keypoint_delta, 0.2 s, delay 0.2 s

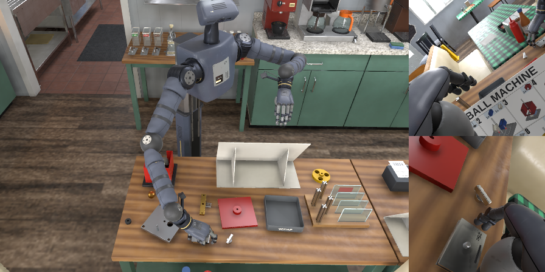R -2 1190 722, 0 100 0, 100 0 -9, 83, tips 15 -1 126, 24 97 126, 7 97 125, -10 40 65, -22 39 59. L 348 882 1162, -8 96 -25, 10 26 96, 96, tips 15 12 123, 21 -106 124, 4 -106 125, -13 -107 122, -28 -104 102. Base. Camera 2000, 1 65 76, 100 -1 0

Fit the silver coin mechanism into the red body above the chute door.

R500501501496500500505500499t500497499i500499499m500500500r500500500l500500500 L500500500 B500500500
